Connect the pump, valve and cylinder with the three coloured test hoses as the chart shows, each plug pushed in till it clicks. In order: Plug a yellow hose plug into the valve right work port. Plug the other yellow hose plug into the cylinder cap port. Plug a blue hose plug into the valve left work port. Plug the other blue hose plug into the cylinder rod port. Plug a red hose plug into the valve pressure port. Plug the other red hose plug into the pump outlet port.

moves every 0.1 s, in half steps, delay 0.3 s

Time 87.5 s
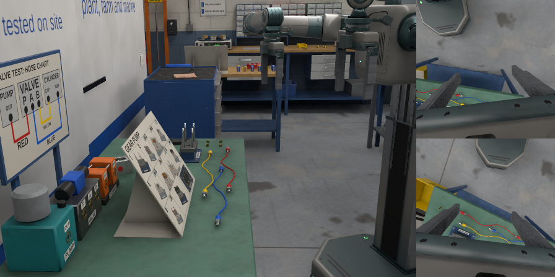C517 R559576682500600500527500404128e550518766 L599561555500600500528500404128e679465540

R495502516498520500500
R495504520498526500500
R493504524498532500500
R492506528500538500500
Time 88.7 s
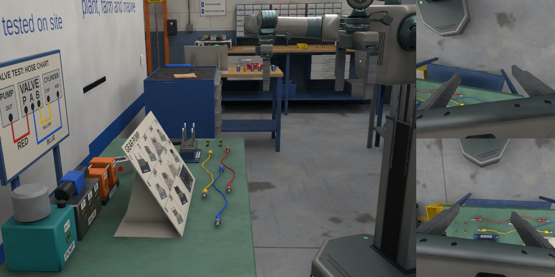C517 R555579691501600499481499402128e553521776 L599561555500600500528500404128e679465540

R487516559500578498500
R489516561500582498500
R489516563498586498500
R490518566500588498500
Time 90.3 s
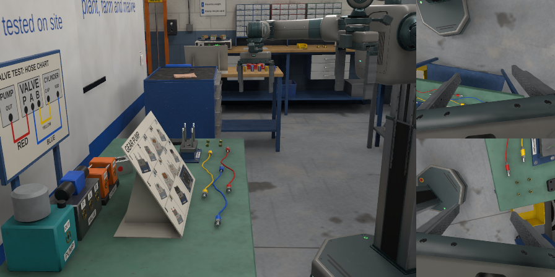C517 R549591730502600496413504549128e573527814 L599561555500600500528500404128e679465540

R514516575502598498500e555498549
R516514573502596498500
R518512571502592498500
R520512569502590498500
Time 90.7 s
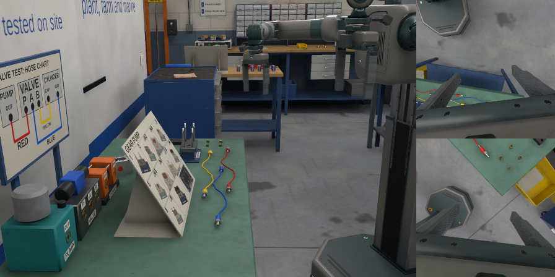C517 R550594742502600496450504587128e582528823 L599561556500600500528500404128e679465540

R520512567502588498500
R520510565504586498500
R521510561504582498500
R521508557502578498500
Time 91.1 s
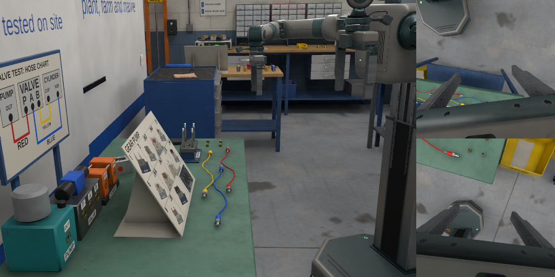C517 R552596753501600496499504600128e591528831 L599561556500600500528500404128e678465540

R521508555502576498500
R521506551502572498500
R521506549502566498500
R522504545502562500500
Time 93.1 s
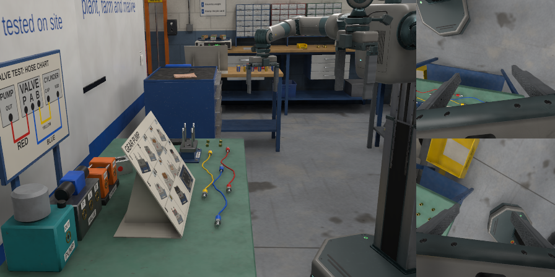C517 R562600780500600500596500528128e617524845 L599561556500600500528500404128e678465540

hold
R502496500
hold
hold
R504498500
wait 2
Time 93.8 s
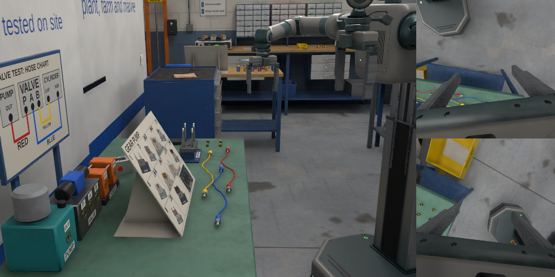C517 R562600780500600500596500528128e617524845 L599561556500600500528500404128e678465540

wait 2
L504498498
L506500496
L511500491500498502500
L515502487502496502500
L521504481504494502500
L525506477504494502500
L530508472504492502500
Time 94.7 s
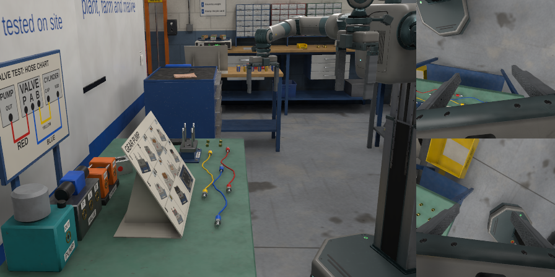C517 R563600780500600500596500528128e617523846 L599561555500600500528500404128e679465540

L534512470506492504500
L538516468508490504500
L542520470508490504500
L544526470510490505500
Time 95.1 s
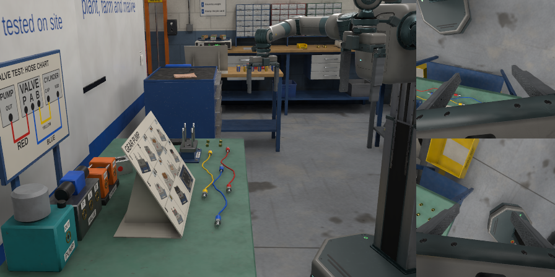C517 R563600780500600500596500528128e617523846 L603562552499600502531502405128e684468537

L543532474510490505500e557556481
L543538478512492505500
L543546484514492505500
L541550490516494505500
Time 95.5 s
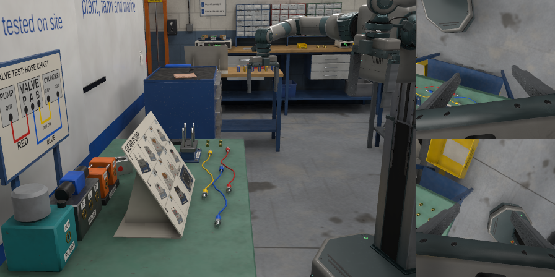C517 R563600780500600500596500528128e617523846 L608564548496600505535506407128e693475533

L538558500518494505500
L534566510520496505500e543600476
L525572521522498505500e537610478
L516576535524502505500e527622479
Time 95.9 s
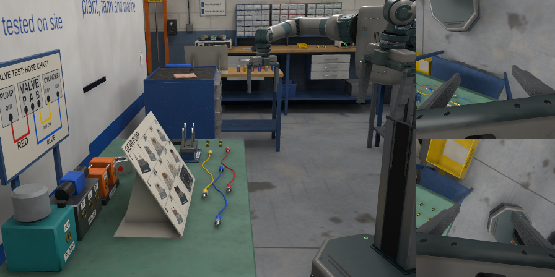C517 R563600780500600500596500528128e617525846 L615571544492599513539515409128e703487530

L507580548524506505500e517628483
L499580562524508505500e505634486
L488578577524512507500
L477576593526516507500e478646495
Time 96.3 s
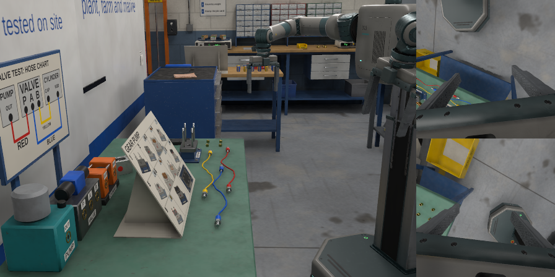C517 R563600780500600500596500528128e617524846 L619582546489596524540526412128e710503527

L466572604526520509500
R502498500 L455566618524524509500e444646505
L449558629522528509500e425640510
L442548641522530509500e409628515
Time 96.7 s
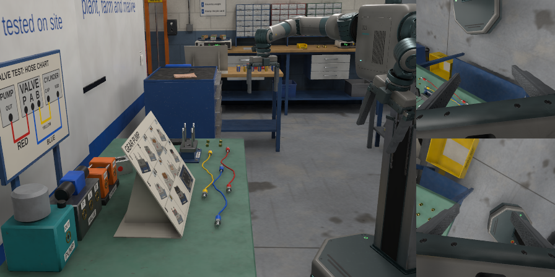C517 R563600780500600500596500528128e617524845 L617595557487592537534539415128e710524525

L438538649519534511500e395620520
L435528657517538511500e382608528
L437518663513540513500e370596533
L439508667511544515500e360582540
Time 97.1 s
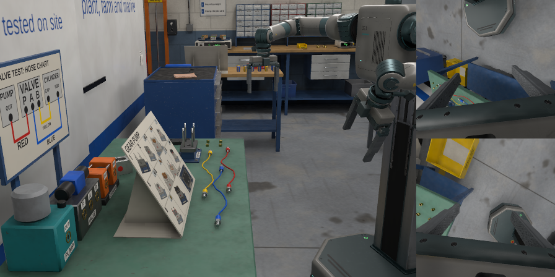C517 R563600780500600500596500528128e617524845 L610605576489586550520551417128e700546526

L443498667507546514500e351568544
L449490667505548516500e343552551
L455484666501550516500e339536557
L463478660499550518500e338520563
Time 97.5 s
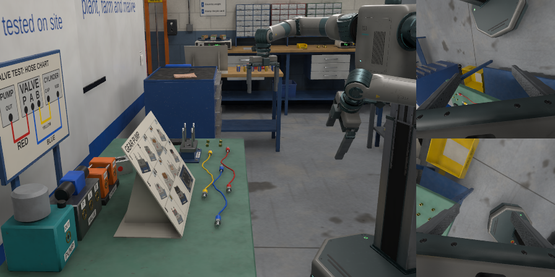C517 R563600780500600500596500528128e617524845 L599609600496581559500559419128e681562530

L469474655495552518500e338504567
L478472645491552520500e342490571
L484472637489550519500e346476576
L491474628485550519500e353464580
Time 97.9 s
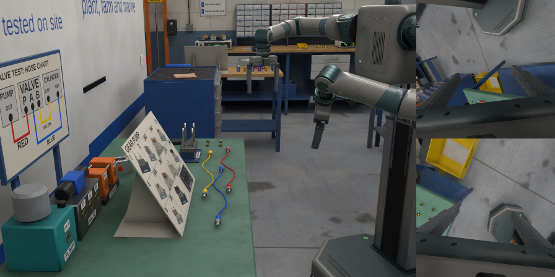C517 R563600780500600500596500528128e617524846 L592608623504580560477559423128e657569538

L498476618483548519500e361454583
L502476606481548519500e369446585
L507480595479546519500e379440586
L507482583479544521500e391436584
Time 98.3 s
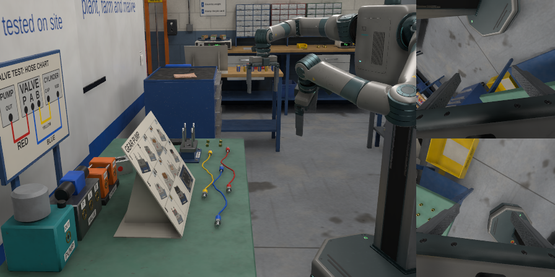C517 R563600780500600500596500528128e617524846 L588604645512583554451552430128e632566550

L508484573477540521500e401432585
L509486561477538519500e411430583
L509488553477534519500e421430582
L508492542477532517500e432430578
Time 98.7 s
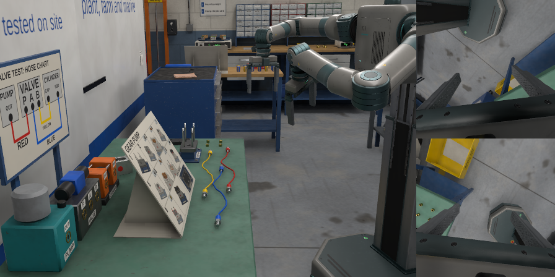C517 R563600780500600500596500528128e617524846 L587600664516591539427537442128e613557563

L506492536477528517500
L504494528477526517500e448436571
L503494524479522515500
L503496518481520515500e463444560
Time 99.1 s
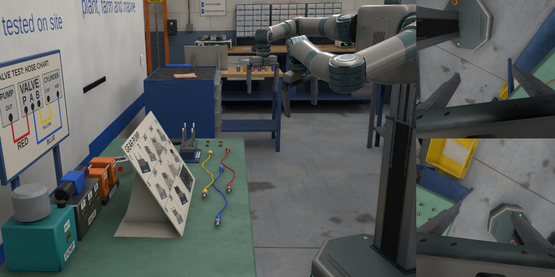C517 R563600780500600500596500528128e617524846 L588599672513596526415525453128e600547575

L503496514483518513500
L501496510483516511500e473454549
L502496508485512509500
L502496506488510507500
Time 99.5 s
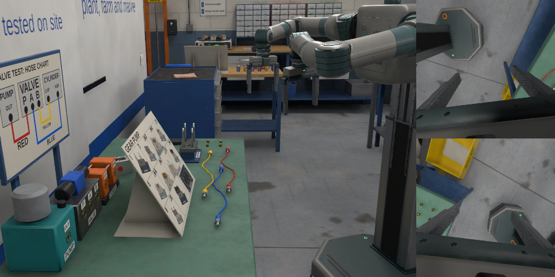C517 R563600780500600500596500528128e617524846 L589598678507599512407511464128e592538586

L502498504492506508500e488476527
L502498502494506506500
hold
hold
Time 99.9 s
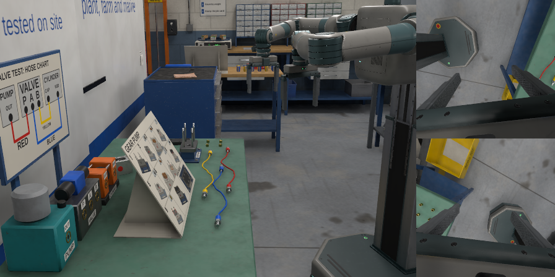C517 R563600780500600500596500528128e617525846 L588598679502600503405503470128e588531593

hold
hold
hold
L504498498
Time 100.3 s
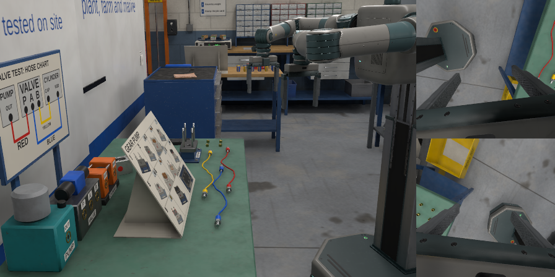C517 R563600780500600500596500528128e617524846 L588598680500600500404500473128e587529595

hold
hold
L504496498
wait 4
B502502499
B506506497
B512512495
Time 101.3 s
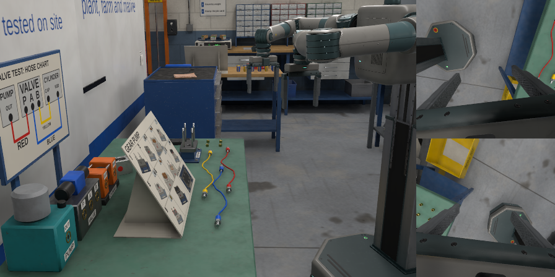C517 R563600780500600500596500528128e617524846 L589597680500600500404500473128e587529595

L500500494 B518518493
B523523491
B527527488
B532531487
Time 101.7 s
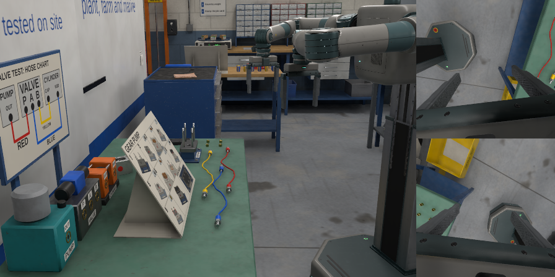C517 R562600780500600499596500527128e616524843 L588597679500600500404499473128e585529593

B536535485
B540539483
B544542481
B547546480
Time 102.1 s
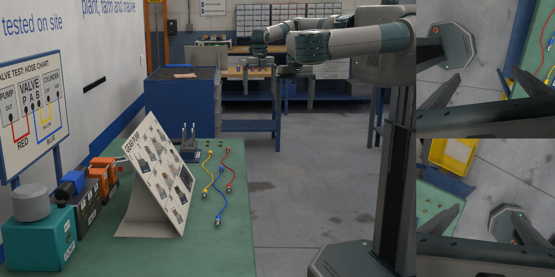C517 R558600770500600500597500524128e613525832 L580598669500600500403500476128e575529582

B550548480
B552550479
B554551478
B554553477
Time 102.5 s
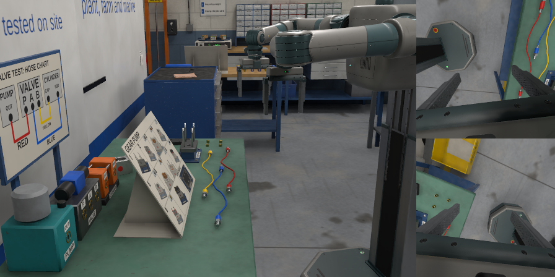C517 R549600755500600499598500519128e608524815 L565597652500600500402500482128e556529568

B555553477
B555553477
B554553477
B553552478
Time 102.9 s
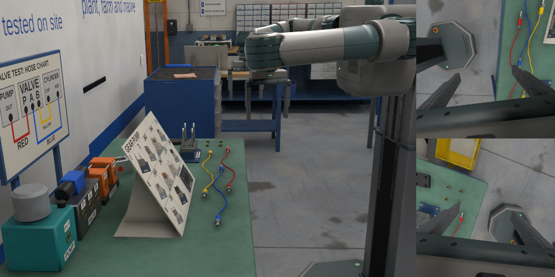C517 R537600737500600500599500513128e601524793 L547598634500600500401500488128e533529550

B552550479
B550547480
B547545480
B543542481
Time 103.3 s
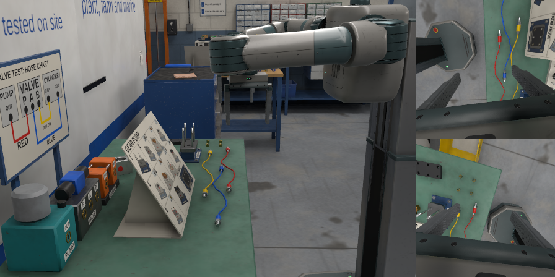C517 R524600720500600500600500506128e592524772 L528598616500600500400500494128e508529534

B540539483
B536535485
B532531487
B527527489
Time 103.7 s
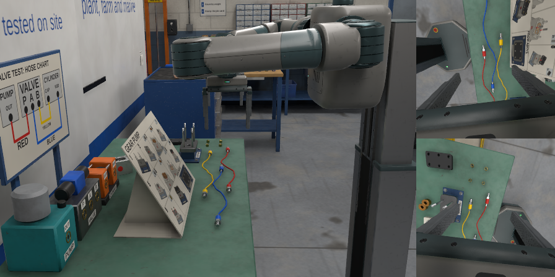C517 R513600708500600500600500501128e583524754 L511598604500600500400500499128e485529521

B522522491
B517517493
B511511495
B506506497
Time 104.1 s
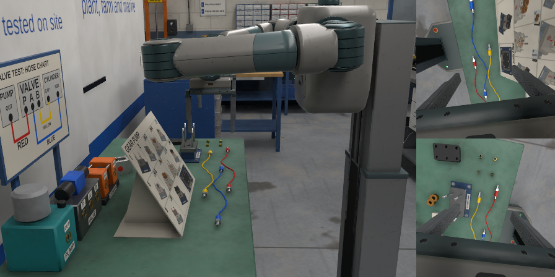C517 R503600697500600500600500496128e576524742 L497598593500600500400500504128e469529513

hold
hold
hold
hold
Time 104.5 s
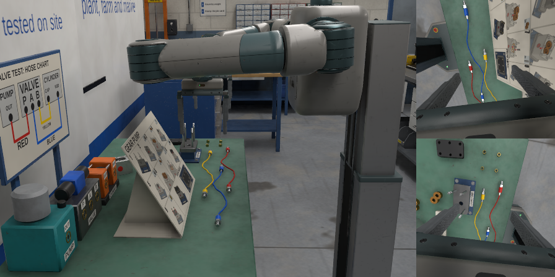C517 R500600693500600500600500495128e573524737 L492598589500600500400500505128e463529510

hold
R500506496500500500460 L500506496500500500460
R502514498500500502460 L502516498500500500460
R502528498500500502460 L502532498500500500460
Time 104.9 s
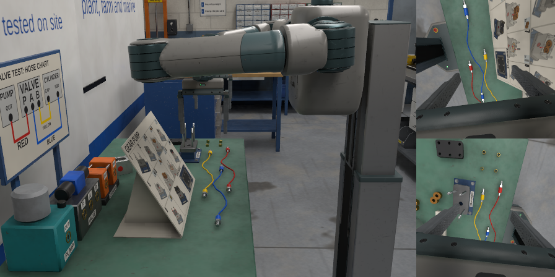C517 R500600693500600500600500495128e573524737 L492597590500600500400500506128e463529510

R500540500500498504460 L502544496500500500460
R498552496502498504460 L500558494500502500460
R498562496502498504482 L500566494500502500488
R496566496502498506500 L500574494
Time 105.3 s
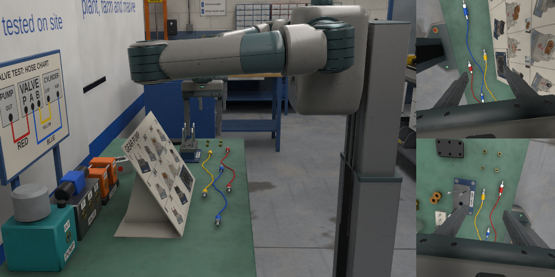C517 R500602693499600500600501495088e573525737 L492600590500600500400500506082e463530510

R496568496500498506500 L500574496
R496568496500498506500 L502576496
R496568496500498506500 L502576496
R496568496502498506500 L500578496502502502500
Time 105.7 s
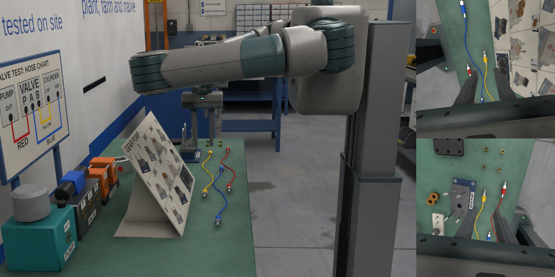C517 R499610693498600500600502496041e572526737 L491608589500600500400500506040e464537509

R496568498502498506500 L500578496
R496570496502498506500 L500576496
R498570496500498506500 L500574496
R498566496500498506500 L500570496
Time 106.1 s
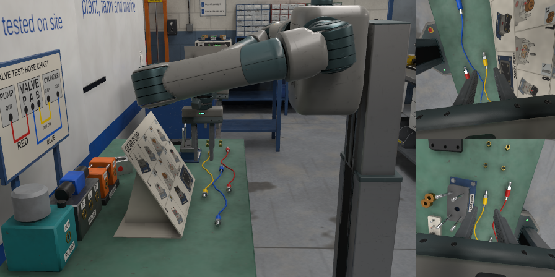C517 R498622693495600500600505497041e570528737 L491622589500600500400500507040e465545509

R500558498500498506500 L500564496500502500500
R498546498 L500550496
R498534496 L502538498
R500520496 L502522498
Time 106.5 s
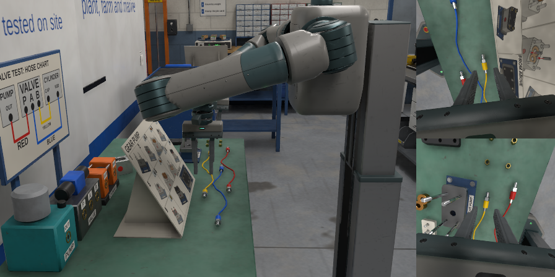C517 R498633693492600500600508498041e567532737 L491634589500600500400500507040e467553508

R502510498
hold
hold
hold
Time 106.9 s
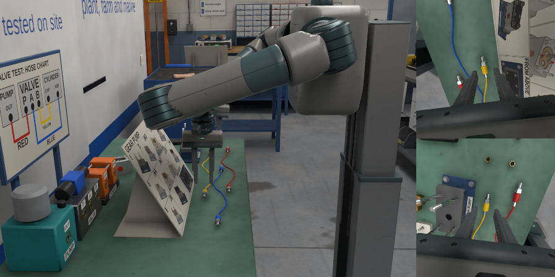C517 R497640692490600500599510499041e566534736 L491640588500600500400500508040e468557508

R500500498 L502502498
R500504498 L502504498
R500508498502498500500 L502510498
R500514498 L504514500
R500518496 L504518500
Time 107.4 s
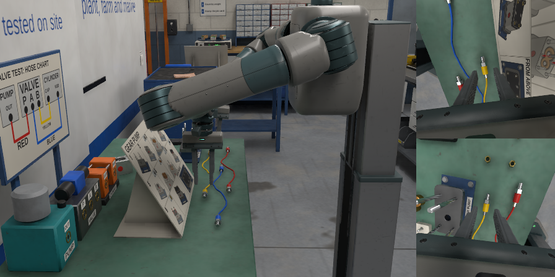C517 R497641692490599500599510498041e566534736 L491641588500600500400500508040e468557508

R500522496 L506522500
R500524496500498502500 L504524500
R500524498 L504526500e504512504
R500522500 L504524500
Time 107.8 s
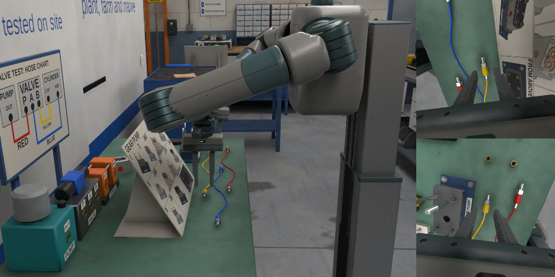C517 R497643693490599500599510499041e564535736 L491644589500600500400500508040e469559509

R500520498 L504522500
R500516498 L504516500502500500500
R500512498 L502512500
L502506500
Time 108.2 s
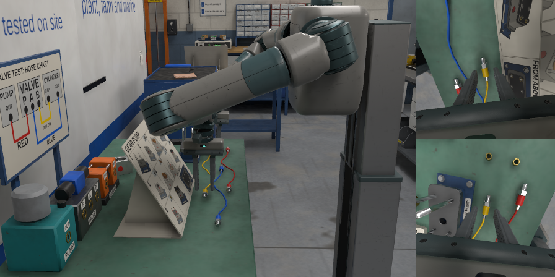C517 R497647692489599500599511500041e563537736 L492648589500600500400500508040e470561509

R502502498
hold
hold
hold
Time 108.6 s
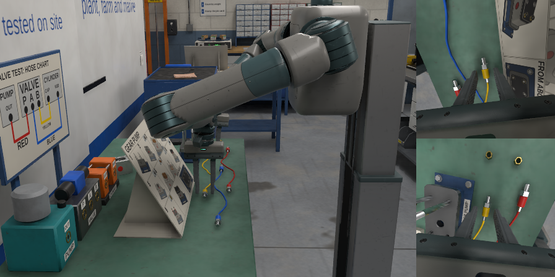C517 R496649692489599500599511500041e562538735 L492650589500600501400500508040e470562509

R500498498500500500460 L502500498500500500460
hold
hold
L500500498
